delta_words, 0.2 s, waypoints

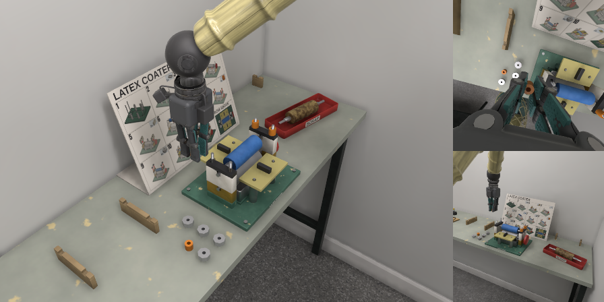R -74 573 708, 0 100 0, 61 0 79, 15. Base. Camera 792, 0 63 77, 100 0 0

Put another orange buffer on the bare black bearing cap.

R right 26 away 38 tipaway 0 close 15 B500500500
